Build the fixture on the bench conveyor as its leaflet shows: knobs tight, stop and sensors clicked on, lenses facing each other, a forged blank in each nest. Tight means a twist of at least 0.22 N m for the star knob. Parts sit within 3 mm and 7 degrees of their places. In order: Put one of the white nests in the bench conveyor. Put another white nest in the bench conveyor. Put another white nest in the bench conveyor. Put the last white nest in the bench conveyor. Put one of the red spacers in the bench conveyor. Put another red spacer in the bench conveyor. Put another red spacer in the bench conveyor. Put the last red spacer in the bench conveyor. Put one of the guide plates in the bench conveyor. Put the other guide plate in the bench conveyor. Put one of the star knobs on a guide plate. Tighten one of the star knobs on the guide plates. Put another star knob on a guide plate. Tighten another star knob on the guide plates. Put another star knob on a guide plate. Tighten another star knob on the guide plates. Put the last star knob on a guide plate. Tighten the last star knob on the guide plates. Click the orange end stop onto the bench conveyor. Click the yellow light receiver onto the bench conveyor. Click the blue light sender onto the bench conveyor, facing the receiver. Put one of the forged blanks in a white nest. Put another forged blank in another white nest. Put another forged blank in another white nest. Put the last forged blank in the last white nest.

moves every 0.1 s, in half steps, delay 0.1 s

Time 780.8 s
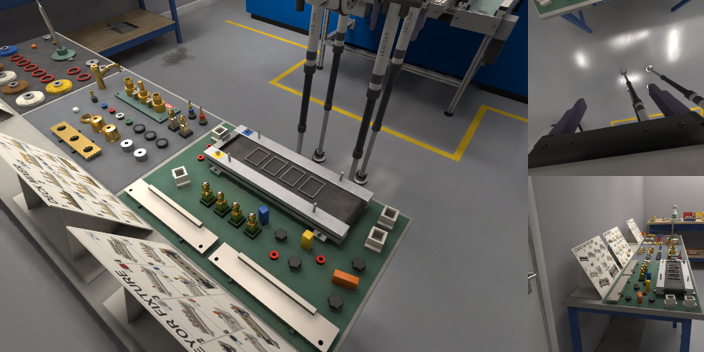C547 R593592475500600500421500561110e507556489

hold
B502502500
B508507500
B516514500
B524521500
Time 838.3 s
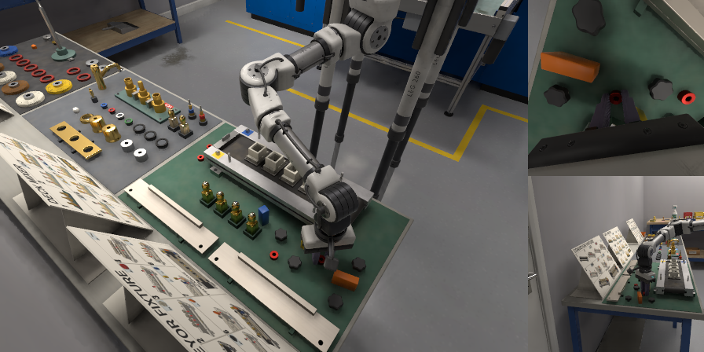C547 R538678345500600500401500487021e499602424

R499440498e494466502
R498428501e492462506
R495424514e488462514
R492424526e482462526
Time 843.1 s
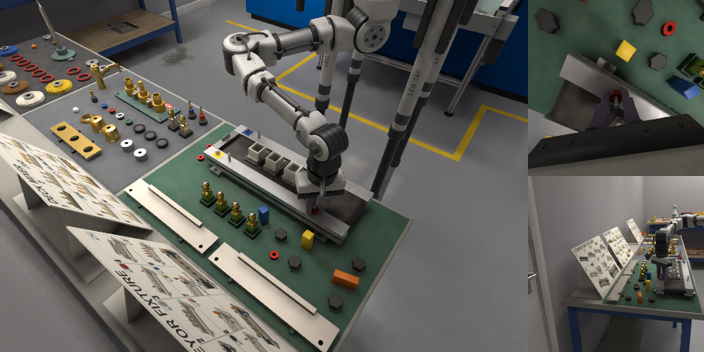C547 R535663372499600500401499487021e487594448

hold
hold
hold
R502482499e498484501
R500462497e499474498
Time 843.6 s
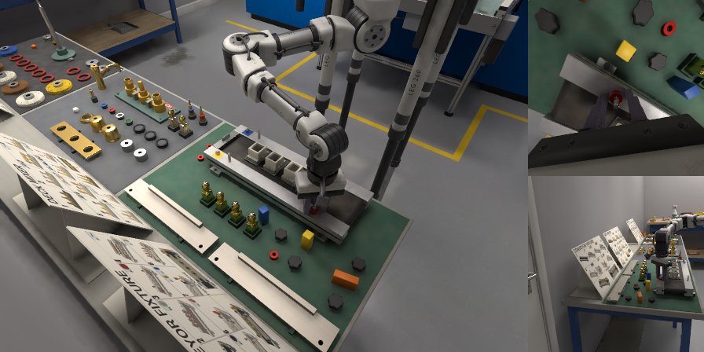C547 R535663372500600500401500487034e487594448

R494448492500506500500e499472498
R488446487500512500500e499474498
R476458478500522500500e502480496
R468478471500528500500e502490493
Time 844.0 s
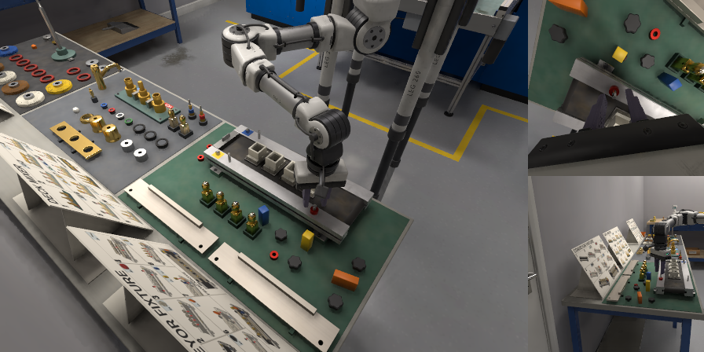C547 R533652370499600500400499493034e487589447

R466496468500532500500e503500490
R466508468500532500504e504506489
R463510468500532500500e504506489
R464510469500532500500e505506486
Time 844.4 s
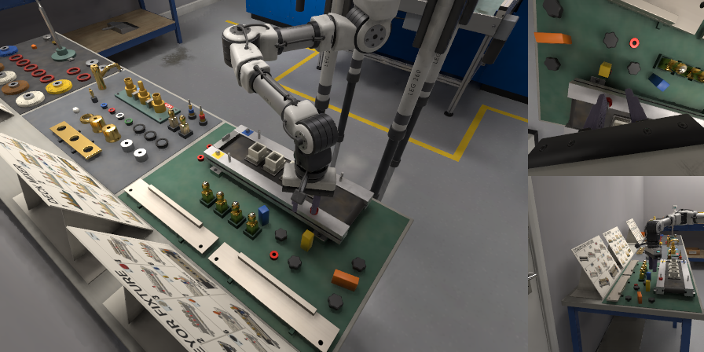C547 R526652363500600500401500517034e488588445

R464512469500532500500e506506485
R463512468498530501500
R465512467498530501500
R466514468500532500500
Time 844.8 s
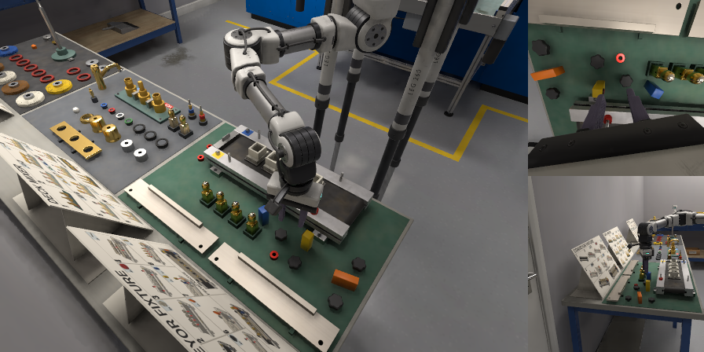C547 R518654356500600500408500539038e489589442

R466518468500530500500
R467524470500528500503
R473540475498520501500e508516484
R478554481498512501500e507522487
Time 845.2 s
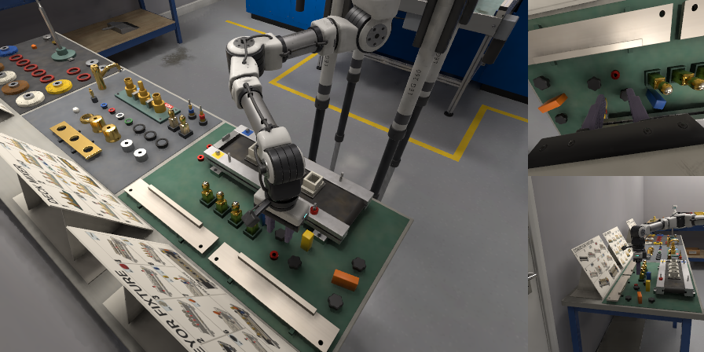C547 R511659350500600501419500558038e490592438

R490550490500506500495e506522491
R498536497500502500500
R500516500
R500504500498500501505
